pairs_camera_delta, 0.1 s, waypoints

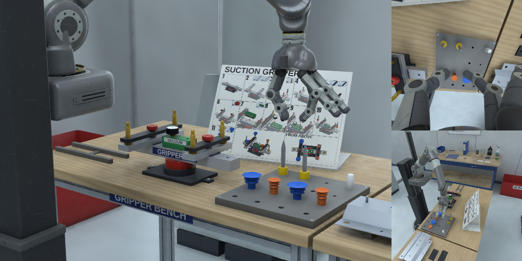R 253 -45 1680, 4 98 18, 84 7 -54, 29, tips 0 -27 176, 30 125 157, 0 25 178, -30 125 157. Base. Camera 555, -1 -97 -24

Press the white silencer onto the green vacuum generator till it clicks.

position x=+55 y=+12 z=-20 rotation rx=+1.1 ry=-8.3 rz=-2.0 grip=+1 thumb thumb_x=+0 thumb_y=+0 thumb_z=+0 index index_x=+0 index_y=+0 index_z=+0 middle middle_x=+0 middle_y=+0 middle_z=+0 ring ring_x=+0 ring_y=+0 ring_z=+0 | base forward=+0 left=+0 turn_left=+0.0
